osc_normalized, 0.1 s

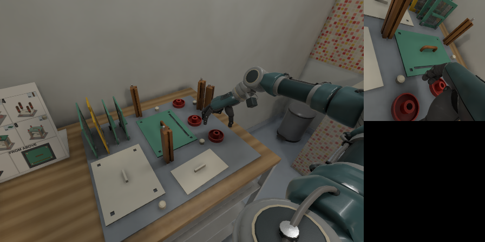R 375 -545 98, 0 0 -100, 86 51 0, 83, tips 15 -2 124, 23 96 126, 6 96 126, -10 40 66, -21 39 59. Base. Head -46 40. Camera 110 -67 560, 53 -54 -65, -72 -70 0

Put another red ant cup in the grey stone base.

[-0.001, -0.007, -0.054, 0.000, 0.000, 0.000, -0.73, 0.000, 0.000, 0.000, 0.000, 0.000, 0.000, 0.000, 0.000, 0.000, 0.000, 0.000, 0.000, 0.000, 0.000, 0.000, 0.000, 0.000, 0.000, 0.000, 0.000]
